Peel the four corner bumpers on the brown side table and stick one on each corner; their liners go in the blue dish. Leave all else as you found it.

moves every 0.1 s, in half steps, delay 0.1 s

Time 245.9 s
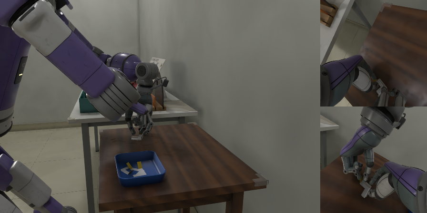C513 R476571464501600504600499506019t515532625i524561625m504573625r490540566e470524387 L478573475476577440492437422001t515464624i516441625m506456574r490459566e423508522

R501512504499502504500 L502496523523498498500e510490504
R500512502 L502504525525500496500
R500514498 L502514523525500496500
R499516496 L502522513518500499500
R499520494 L500518502512500500500
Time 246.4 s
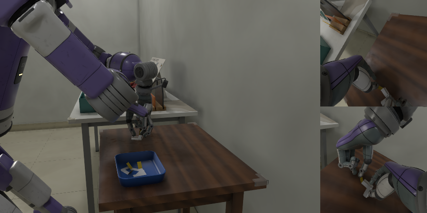C513 R476573464499600504600501505019t514533624i524561625m504573625r490540566e469524387 L479574481479588457492455411001t515464624i516441625m506456574r490459566e425507522

R501526494 L501508496
L500504488
L499504482
R499526494 L498506479t501502501
L498506479t502505502
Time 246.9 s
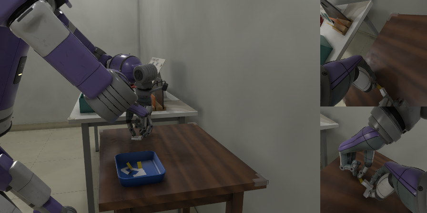C513 R476573464499600505600501505019t514533624i523561625m504573625r490540566e469524387 L479575480479590460492458409000t514459622i516441625m506456574r490459566e426509520

L497506483t502508503
hold
Lt500501500i499500500
Lt500499500
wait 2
Li500499501
L504502503
hold
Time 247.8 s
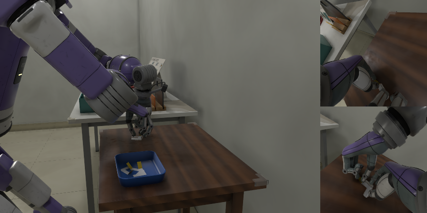C513 R476573464499600505600501505019t514533624i524561625m504573625r490540566e469524387 L478576477479589460492458410000t515465625i516442625m506456574r490459566e427510519

hold
Li499498501
hold
L502500500492500501500t500502499i499495500
L500500502479500502500t500502500i499494500
L499502504471500503500i499494500
L501502504467500502500
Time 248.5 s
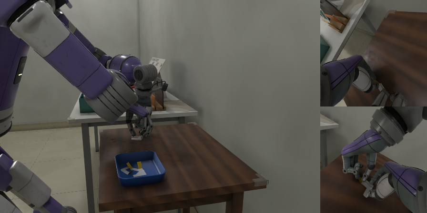C513 R476573464499600505600501505019t514533624i524561625m504573625r490540566e469524387 L478575477478586454492452413003t515466624i516441625m506456574r490459566e426510520

L502502502467500504500
L500504500467500504500
L501504494473500501500
L500502488484500501500
L500500486i499498500
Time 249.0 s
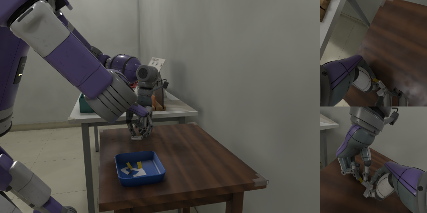C513 R476573464499600505600501505019t514533624i524561625m504573625r490540566e469524387 L478575476476569432494429430004t515467625i515439625m506456575r490459566e421508522

L500496488
L501494492
L501492494i500501500
L501494494
Li500503500
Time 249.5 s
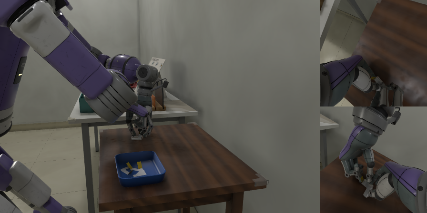C513 R476573464499600505600501505019t514533624i524561625m504573625r490540566e469524387 L478574473476567430494427432006t515467625i515436626m506456575r490459566e421509522

hold
L502500500i500503500
hold
L503504505504500499500t499494500
R501530492 L504512511514500498500
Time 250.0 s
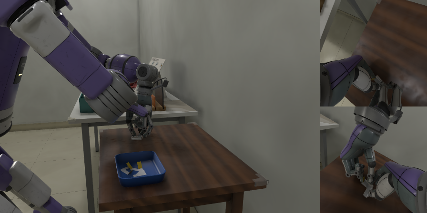C513 R476573464499600505600501505019t514533624i524561625m504573625r490540566e469524387 L478573473476567430494427432005t515467625i515438626m506456574r490459566e421508522

R501532492 L504512511514500498500t500494499
R499534492 L503508507508500499500t500494499
L502504502t501491497i502511497m500500499
Lt502479491i504523491m500500497r500500497
Lt505469483i507533482
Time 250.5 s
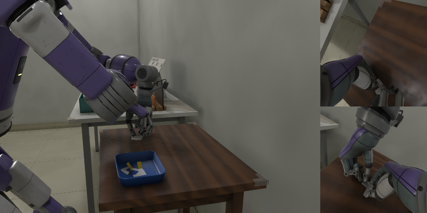C513 R476573464499600506600501505019t514533624i524561625m504573625r490540566e469524387 L478575474477573436493433426000t515458624i516442625m506456574r490459566e422509521

Lt505468481i507533480m500500497r500500497
Li507532481m500500497r500500497
Lm500500497
Lm500500497r500500497
Lm500500497r500500497
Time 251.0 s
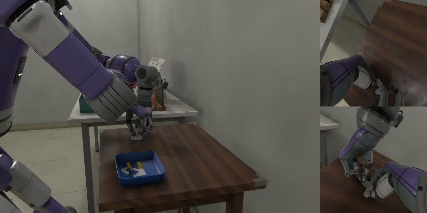C513 R476573464499600506600501505019t514533624i524561625m504573625r490540566e469524387 L478575474477573436493433426000t515455622i516446624m506456569r490459561e422509521

hold
Lm500500497r500499497
hold
Lt505470482m500500497
Lr500499499
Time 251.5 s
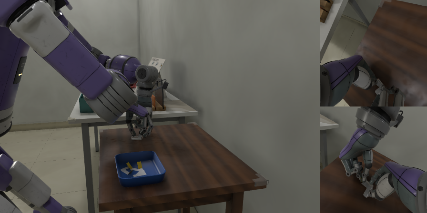C513 R476573464499600506600501505019t514533624i524561625m504573625r490540566e469524387 L478575474477573436493433426000t515455622i516446624m506456565r490459557e422509521

hold
hold
L502498500487500502500
L502494500477500502500
L502492498471500503500e490490508
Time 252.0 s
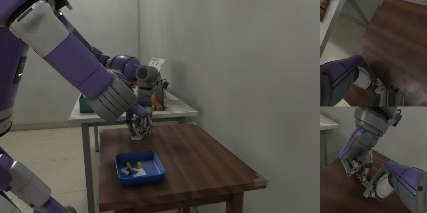C513 R476573464499600506600501505019t514533624i524561625m504573625r490540566e469524387 L478575474476569432494429430000t516454622i516446624m506456564r490458556e421509522

L503490496471500503500
L503484496479500502500
L503478496486500500500
L502482498
hold
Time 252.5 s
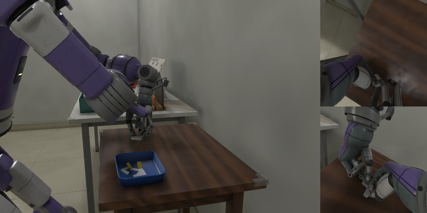C513 R476573464499600506600501505019t514532624i523561625m504573625r490540566e469524387 L478571472475556421495418444000t517455623i516444625m506456564r490458556e419508523

hold
hold
L502474511498500502500
L503460519
L501472516
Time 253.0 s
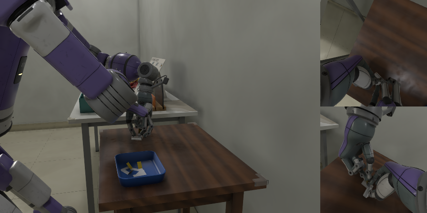C513 R476573464499600506600501505019t514533624i523561625m504573625r490540566e469524387 L478567473476555420494417444000t518450621i517447624m506456563r490458556e419507524

Lt501474484m500499499r500499500
Lt495508504i500499501m500501511r500502510
Lt494507504i500501501m500501511
L502502500i500503501
Lt497496498i501509497
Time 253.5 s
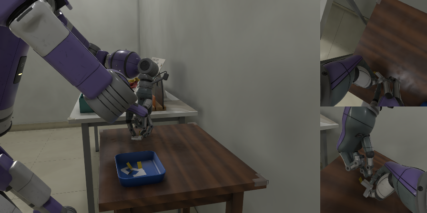C513 R476573464499600506600501505019t514533624i523561625m504573625r490540566e469524387 L478566474475555420495417444000t517457624i516444626m506457573r490460565e419505525

R501528494 L503504505504500501500t499495498i501507497
R501516496 L503506507510498500500t499500499i500502498
R500506498 L502508511516498499500t499506500i500497500
R500496500 L500510512523498498500t499507500i500496500
R500492500498498498500e508492503 L500514512527498497500
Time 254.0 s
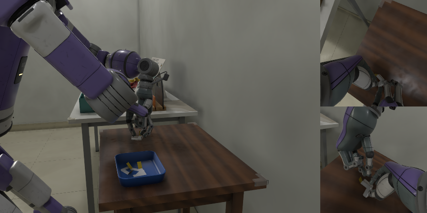C513 R476573464499600504600501505019t514533624i524561625m504573625r490540566e469524387 L478567476476562425495422437000t516460624i516445625m506457574r490460566e419505525

R502492502500492498500 L501518508529498497500
R502498502502484500500 L501518506527498499500
R502500502502480500500 L502516502520500499500t500501500
R501498504502480500500 L500512502514500500500
R502498502502484500500
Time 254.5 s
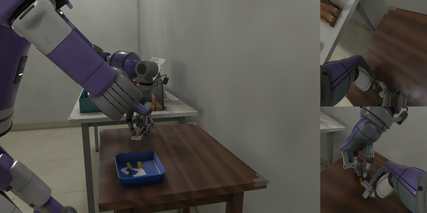C513 R476572465499600505599500517020t514532625i524561625m504573625r490540566e471523385 L479572478478577440495438422000t515464624i516442625m506457574r490460566e422506523

R502500500502488500500
hold
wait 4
L498502500
hold
hold
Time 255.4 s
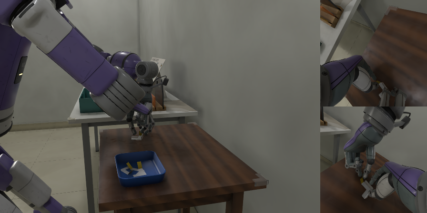C513 R477572465498600506597500523020t514532625i524561625m504573625r490540566e473522383 L479572479478578442495439421001t515465624i516442625m506457574r490460566e422507523

hold
R498504502500502498500 L499508496
R498508502 L499514494
R498510500 L497518491
R500510500 L499516492
R500512498 L499512494498500500500
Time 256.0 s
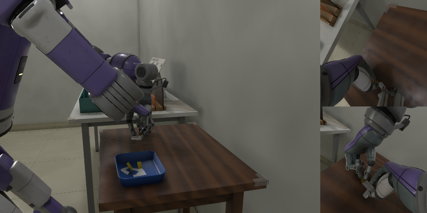C513 R476573465499600506597499523020t514532625i524561625m504573625r490540566e472523383 L478575477478578442495439421001t515465624i516442625m506457574r490460566e422508522

R501518496 L501506496
R501522496 L501502496496500499500
R501526494 L501502494494500501500i499498501
L501502494494500501500
Li499497501
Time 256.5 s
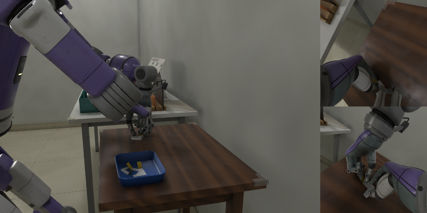C513 R476573465499600507597500523018t514533624i524561625m504573625r490540566e472523383 L478576476479577439495437422000t515465624i516443625m506457574r490460566e422509521

R503526494498502498500 L501502496498500500500
hold
L500504498
hold
Lt500498500i500499500
R501528494 Lt500496500
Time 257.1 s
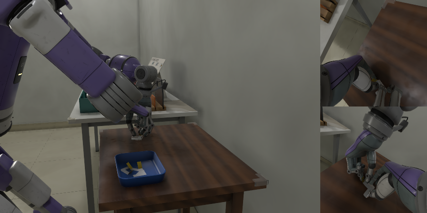C513 R476573465499600507597499522019t514533624i524561625m504573625r490540566e472523383 L478576475479576438495436423000t515465624i516443625m506457574r490460566e422509522

R501530494 L502502500t500496500i500499500
R503532492 L502502500t500496500
R503534492 Lt500496500
Re498502498 Lt500496500
Lt500497499i500503499
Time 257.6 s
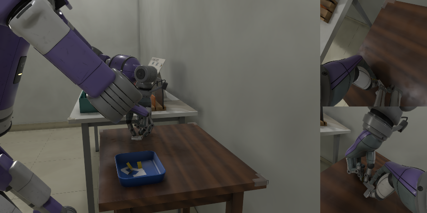C513 R476573465499600508597499523018t514533624i524561625m504573625r490540566e472523383 L478576475479576438495436423000t515459624i516443625m506457574r490460566e422509522

Lt501487494i502514495m500500497r500500498
Lt503476487i505526487r500500497
Lt505470482i507532482m500500497
Lt504471483m500500497r500500497
Lm500500497r500500497
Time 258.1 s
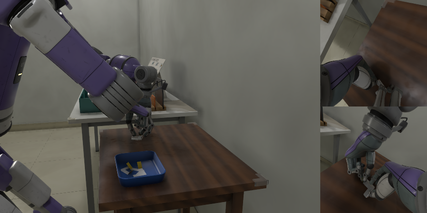C513 R476573465499600508597499523018t514533624i524561625m504573625r490540566e472522383 L478576475479576438495436423000t516454622i516445624m506456571r490460563e422509521

Lm500500497
Lm500500497r500500497
Lm500500497
hold
Lm500500497r500499498
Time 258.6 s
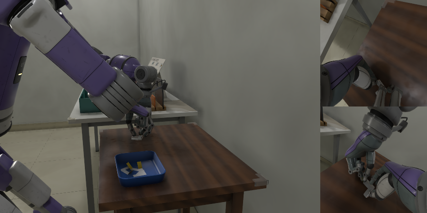C513 R476573465499600508597499523018t514533624i524561625m504573625r490540566e472522383 L478576475479576438495436423000t516454622i516446624m507456566r490459559e422509521

hold
hold
L503492496498500502500m500499498r500499499
L503482496496500501500
L503466517494500501500
